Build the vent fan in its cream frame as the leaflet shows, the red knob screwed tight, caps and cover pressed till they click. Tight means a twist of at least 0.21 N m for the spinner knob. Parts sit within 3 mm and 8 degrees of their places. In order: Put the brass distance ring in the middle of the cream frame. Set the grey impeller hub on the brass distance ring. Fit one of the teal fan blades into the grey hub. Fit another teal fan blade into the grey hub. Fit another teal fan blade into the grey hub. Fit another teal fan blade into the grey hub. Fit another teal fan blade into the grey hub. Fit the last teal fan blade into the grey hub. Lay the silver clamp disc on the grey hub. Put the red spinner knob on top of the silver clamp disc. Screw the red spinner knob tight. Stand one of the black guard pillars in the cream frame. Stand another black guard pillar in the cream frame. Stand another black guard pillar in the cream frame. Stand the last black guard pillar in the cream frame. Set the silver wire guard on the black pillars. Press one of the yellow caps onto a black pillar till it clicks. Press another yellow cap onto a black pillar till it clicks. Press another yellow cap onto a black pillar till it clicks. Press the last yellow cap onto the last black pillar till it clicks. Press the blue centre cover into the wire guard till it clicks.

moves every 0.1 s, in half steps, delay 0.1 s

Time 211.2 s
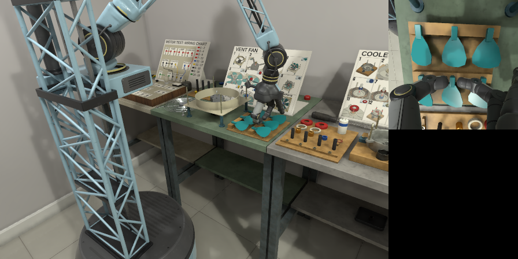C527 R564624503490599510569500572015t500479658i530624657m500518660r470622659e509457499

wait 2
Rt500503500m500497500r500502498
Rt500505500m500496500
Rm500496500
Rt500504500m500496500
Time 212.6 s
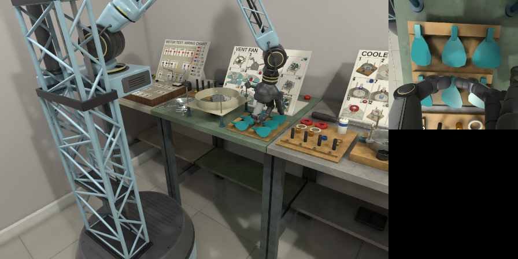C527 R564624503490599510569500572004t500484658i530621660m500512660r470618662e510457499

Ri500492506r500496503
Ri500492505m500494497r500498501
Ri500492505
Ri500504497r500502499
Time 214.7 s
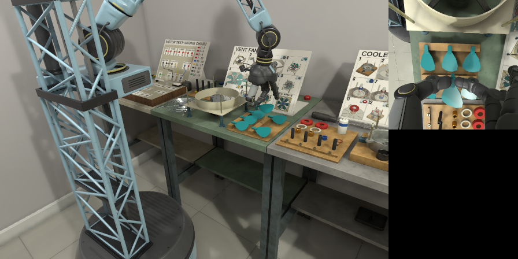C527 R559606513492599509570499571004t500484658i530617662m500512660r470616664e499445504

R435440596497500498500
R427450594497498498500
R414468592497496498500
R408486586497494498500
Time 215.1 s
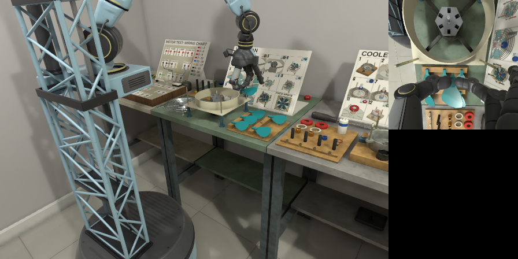C527 R545594533494600507570499571004t500484658i530617662m500512660r470616664e485432517

R409510568
R420524549498498499500
R447538525
R474540510
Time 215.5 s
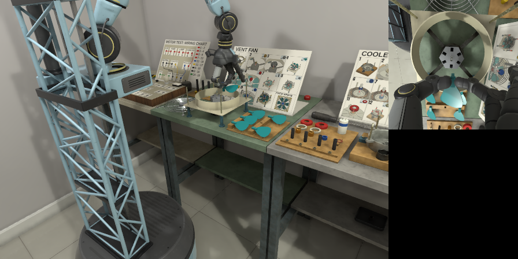C527 R528597546496600504568500573004t500484658i530617662m500512660r470616664e476427526

R492528502
hold
R500500500
hold
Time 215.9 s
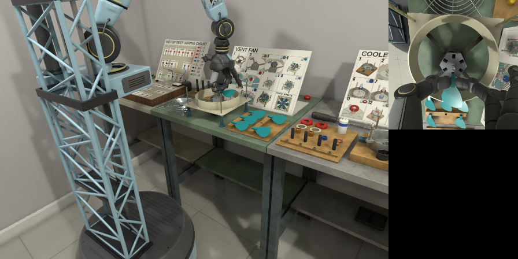C527 R526601547495600505568500573004t500484658i530617662m500512660r470616664e479429528

hold
hold
R500502500501500503500
R503504499503500504500
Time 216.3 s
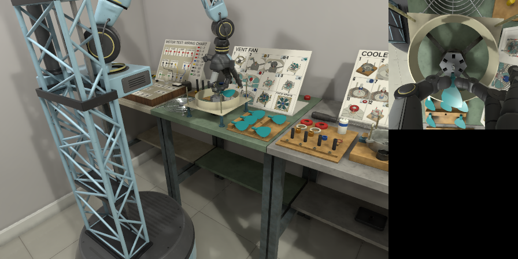C527 R526601547495600505568500573004t500484658i530617662m500512660r470616664e479429528

R504506497
R501506498
R499508502
R499510502
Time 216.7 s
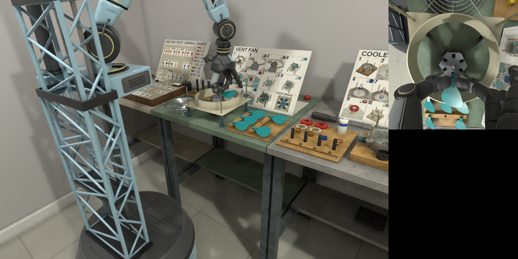C527 R526603546494600506568500573004t500484658i530617662m500512660r470616664e481430526

R500512500
R500512500
R500512500
R500510500
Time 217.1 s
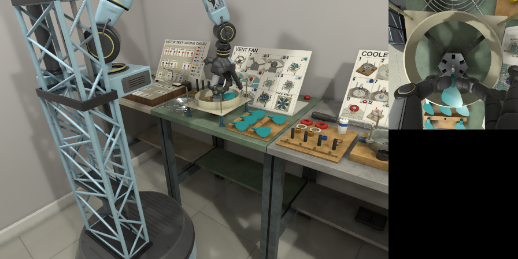C527 R526605546494600506568500573004t500484658i530617662m500512660r470616664e483432527

R500510500
R500508500
R500506500
R500502500500502500500
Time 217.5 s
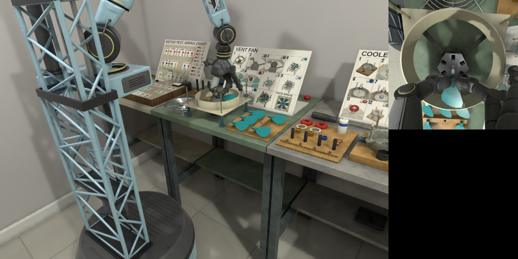C527 R526607546494600506568500573004t500484658i530617662m500512660r470616664e484433527

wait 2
Rt500503498i500503498m500495497r500502498
Rt500501499i500501499m500498499r500501499
Rt500499500i500499501m500501500r500500501
Ri500498501
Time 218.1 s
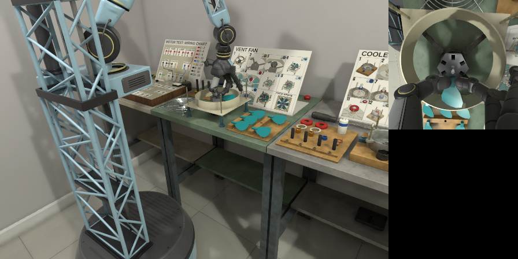C527 R526607546494600506569500572004t500484658i530619661m500512660r470617663e485433527

Rt500499500m500502500
Rt500497500i500502499m500504500r500501499
Rt500495500i500505497m500506500r500505496
Ri500505496r500508493
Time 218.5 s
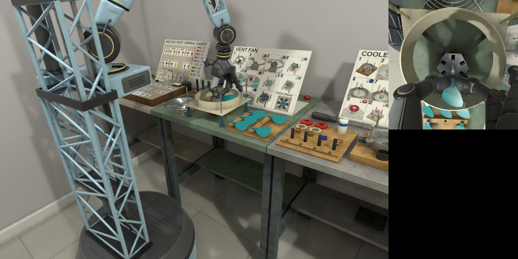C527 R526607546494600506569500572007t500483658i530618662m500514660r470616665e485433527

Ri500503497r500508493
Ri500502498m500501500r500505496
R500496500i500502498r500505496
R502478501r500503497
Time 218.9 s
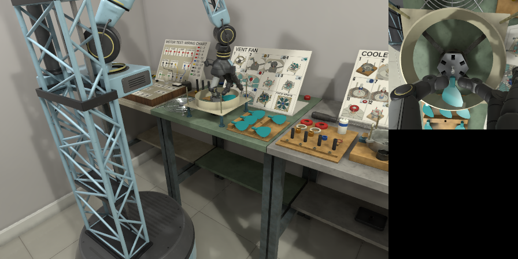C527 R526607546494600506569500572016t500479658i530623658m500519660r470622660e485433527

R505456503500508500500
R520434505497532498500r500502498
R535426503495560497500
R541442493494576499500
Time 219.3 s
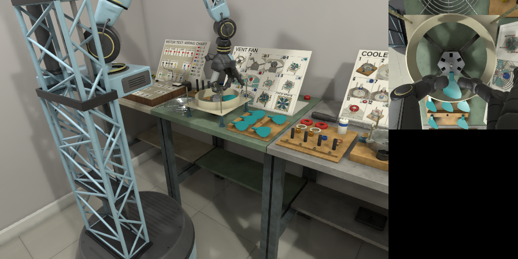C527 R528599547495600506575500566016t500479658i530624657m500519660r470622659e478429528

R535470474494584499500
R531498453492588498500
R523514439491590500500
R519526430491590500500
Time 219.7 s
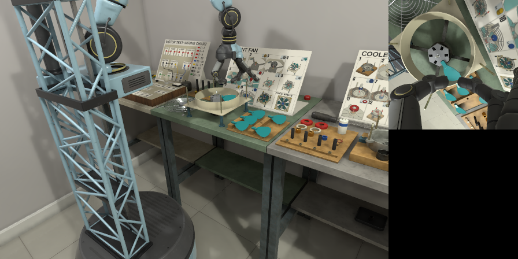C527 R536592542499600504599501513016t500479658i530624657m500519660r470623659e472426533

R519532426490592501500
R517534425490592501500
R518534427491592504500
R520534431491590504500
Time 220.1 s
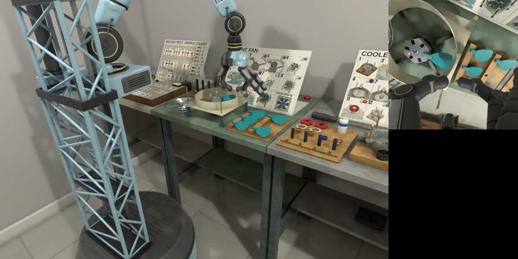C527 R539597527498600499586501450016t500479658i530624657m500519660r470623659e479431538

R523532435492590507500
R523532439493592508500
R523534439496592507500
R523538439497592505500
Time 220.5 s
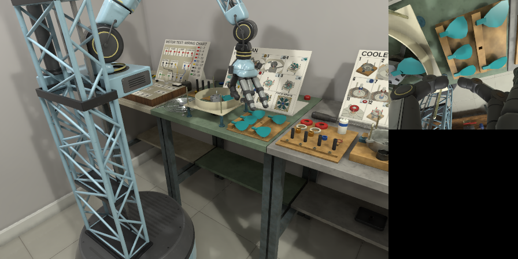C527 R544604514492600498537501407016t500479658i530624657m500519660r470623659e489440543

R522540437497590505500
R522544437500592504500
R522544437501590503500
R520538440499580502500
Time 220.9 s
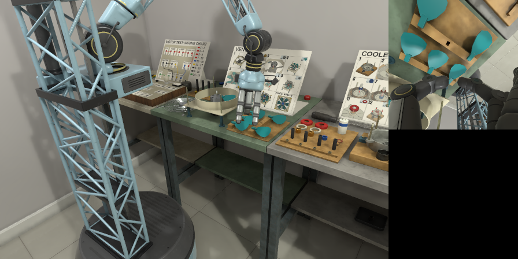C527 R548612501487599504472500404016t500479658i530624657m500519660r470623659e501452542

R516528451500566500500
R508516473500540500500
hold
hold
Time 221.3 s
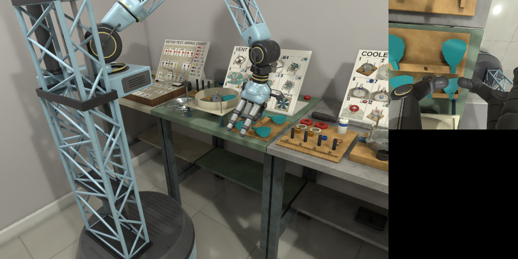C527 R551619491489599510431500427016t500479658i530624657m500519660r470623659e509460538

hold
hold
R503514499
R503526499
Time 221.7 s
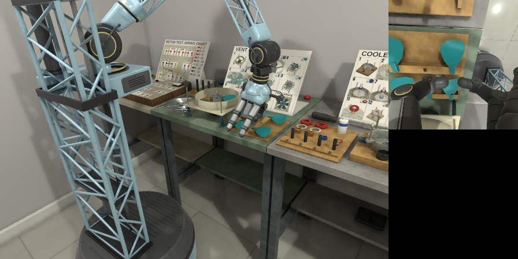C527 R551619491490599510431500427016t500479658i530624657m500519660r470623659e509460538

R504530497
R501522498
R500512500
hold
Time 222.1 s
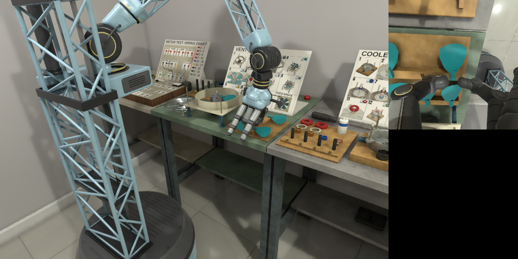C527 R552624491489599510431500427016t500479658i530624657m500519660r470623659e512464537

R500500500
hold
Rt500502500m500498500r500502498
Rt500505500m500495500
Rm500495500
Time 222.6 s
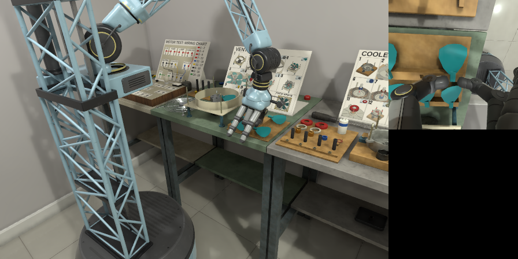C527 R552624491490599510431500427015t500480658i530624657m500518660r470623659e512464537

Rt500505500m500495500
Rt500504500m500495500
Rt500504500m500495500
Rt500500499m500498499
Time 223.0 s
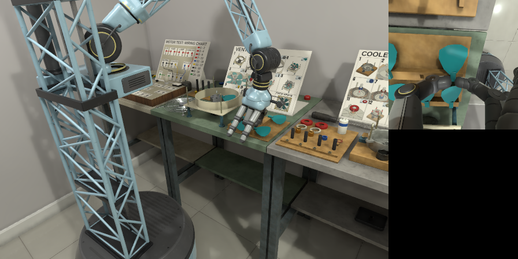C527 R552624491490599510431500427005t500484659i530624657m500513661r470622659e512464537

Rt500501497i500497503m500495496r500500499
Rt500502497i500494505r500496503
Rt500504498i500492506m500494497r500495504
Rt500505498i500492506r500495504
Ri500492506r500496503
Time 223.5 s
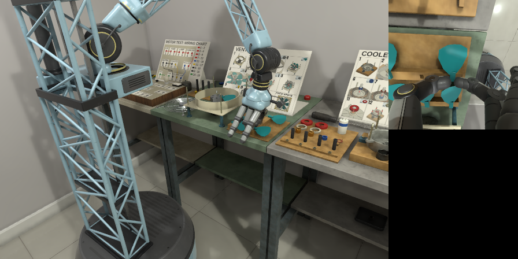C527 R552624491490599510431500427004t500484658i530619661m500511660r470615665e512464537

Ri500492505r500497502
Ri500504497r500502499
Ri500504497r500502499
hold
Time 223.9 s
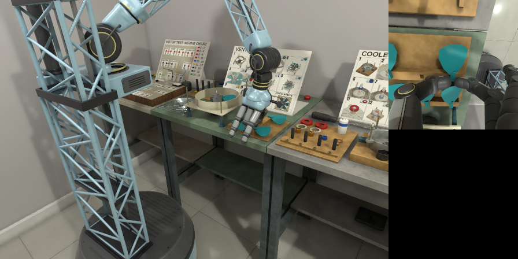C527 R552624491490599510431500427004t500484658i530611667m500512660r470609669e512464537

Ri500504497r500502499
Ri500504497
Ri500504497r500502499
Ri500504497r500502499
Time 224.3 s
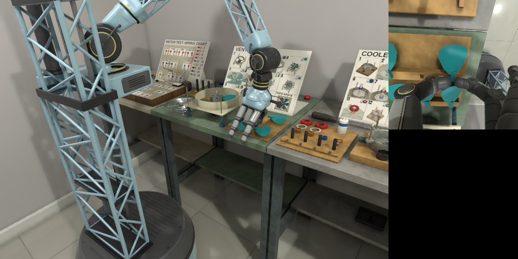C527 R552624491490599510431500427004t500484658i530618662m500512660r470612668e512464537

hold
hold
hold
R500484500
R500466500
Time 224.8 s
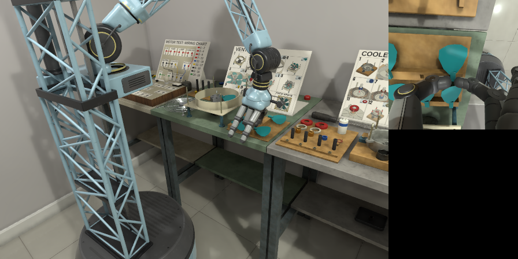C527 R552624491489599510431500427004t500484658i530621659m500512660r470613666e512464537

R498454503500498500500
R494452510500494500500
R487450536500482500500
R475450564500468500500
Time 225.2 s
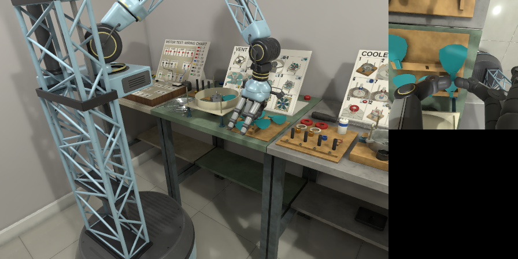C527 R551615492490599509434500425004t500484658i530622659m500512660r470614666e508458538

R465450588498456499500
R460452599499450497500
R458452607499446497500
R457454609500444500500
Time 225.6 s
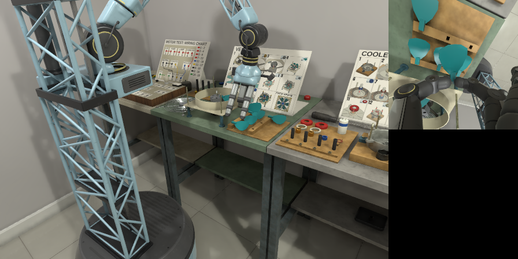C527 R544605510489599505460501408004t500484658i530622659m500512660r470614666e495447547

R459460610500444500500
R458470612500444500500
R455480613501444498500
R452490611501446498500
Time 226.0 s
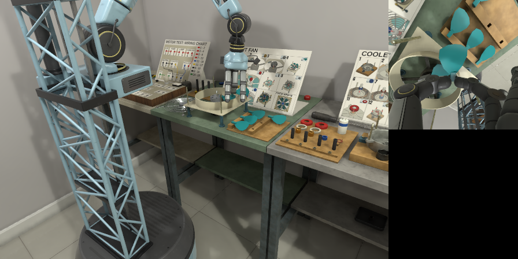C527 R536597533489599500499500400004t500484658i530622659m500512660r470614666e479437555

R454500594501454498500
R462510573502466501500
R476524544502482501500
R488530521502492501500
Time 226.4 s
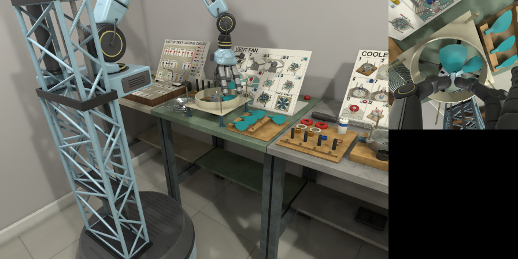C527 R527598551491600498529500404004t500484658i530622659m500512660r470614666e469434561

R497522505
R500508500
hold
hold
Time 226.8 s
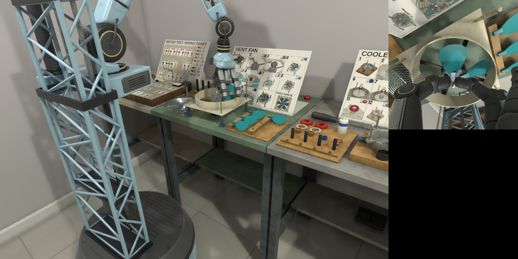C527 R527602552490600498530501405004t500484658i530622659m500512660r470614666e471436563

R504500497497500501500
R506502497494498503500
R505506498495498502500
R502508501
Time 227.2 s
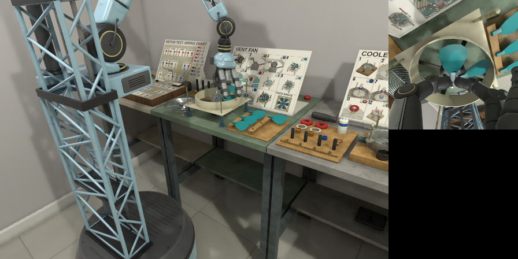C527 R527602552489599495531499405004t500484658i530622659m500512660r470614666e471436564

R498508499
R500508500
R500510500498500499500
R500512500
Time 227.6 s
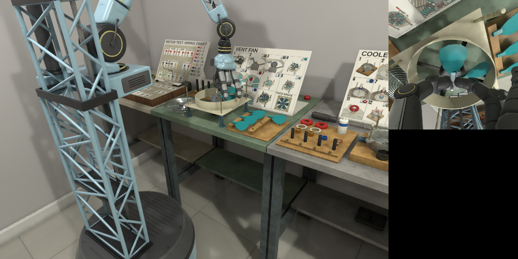C527 R527604552490599495531498405004t500484658i530622659m500512660r470614666e472438565

R500512500496502500500
R500512500
R500510500497502498500
R498508499
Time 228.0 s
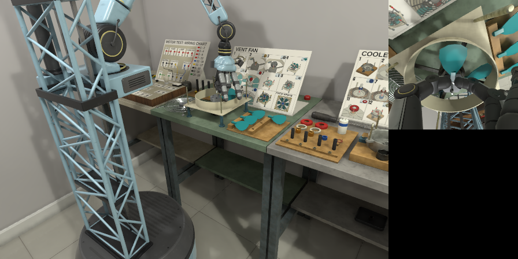C527 R527606552490599492530496405004t500484658i530622659m500512660r470614666e473440568

R500504500498500499500
hold
hold
hold
